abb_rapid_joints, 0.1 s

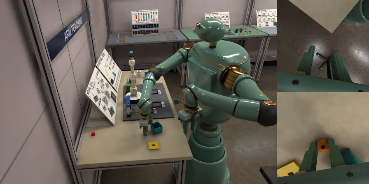R joints 76 -4 -93 59 -134 94 64, 487 55 869, -1 1 -100, -45 -89 0, 23. L joints 113 75 -107 135 127 -106 15, 333 305 1049, -1 0 -100, -98 -21 1, 33. Torso joints 367. Base. Camera 746 1008 1727, -20 -85 -50, -97 26 -5
T_ROB_R: MoveAbsJ [75.8,-4.0,-92.6,59.3,-134.4,94.2,64.0], vmax, fine, tool0;
T_ROB_R: g_MoveTo 23.1;
T_ROB_L: MoveAbsJ [113.1,75.1,-106.7,134.7,127.1,-105.6,14.6], vmax, fine, tool0;
T_ROB_L: g_MoveTo 32.5;
Set_torso [366.7];
Set_base [0.0,0.0,0.0];

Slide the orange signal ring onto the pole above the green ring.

T_ROB_R: MoveAbsJ [76.7,-3.5,-92.5,60.6,-134.1,95.1,64.3], vmax, fine, tool0;
T_ROB_R: g_MoveTo 17.1;
Set_base [0.0,0.2,0.0];
